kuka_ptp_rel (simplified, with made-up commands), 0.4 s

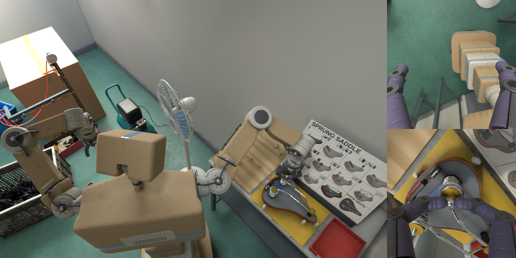R joints 122 38 91 100 66 20 -128, 116 -654 126, 0 0 -100, -25 -97 0, 9, tips 0 -14 129, 0 11 130. L joints 134 34 -105 117 -84 36 -100, 331 238 264, 0 0 -100, 0 -100 0, 126, tips 0 75 146, 0 -74 147. Torso joints 496. Base. Camera -374 -193 1203, 63 -3 -77, -13 -99 -7

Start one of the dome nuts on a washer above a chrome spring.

R: PTP_REL {A1 6.80, A2 0.02, A3 2.33, A4 1.74, A5 -8.52, A6 2.74, A7 44.44}
R: GRIP(0.0)
L: PTP_REL {A1 -0.02, A2 -0.01, A3 0.02, A4 0.05, A5 0.02, A6 -0.02, A7 0.07}
